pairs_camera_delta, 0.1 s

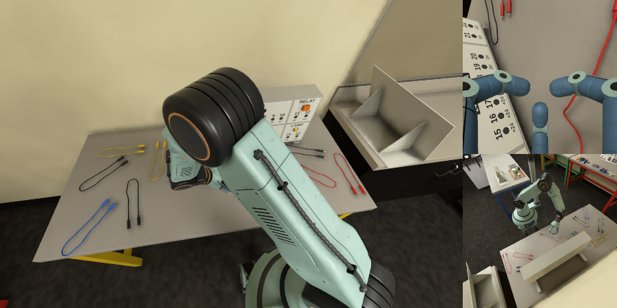R 14 91 722, 66 10 75, -63 62 47, 24, tips 0 -20 133, 17 10 133, -17 10 132. Base. Head -9 54. Camera 762, 0 -58 -81

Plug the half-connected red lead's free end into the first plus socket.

position x=+48 y=+22 z=-6 rotation rx=-2.0 ry=+6.8 rz=+17.2 grip=+1 thumb thumb_x=+0 thumb_y=+0 thumb_z=-1 index index_x=+0 index_y=+0 index_z=+0 middle middle_x=-1 middle_y=+0 middle_z=+0 | base forward=+0 left=+0 turn_left=+0.0 | head pan=+0.2 tilt=+0.0
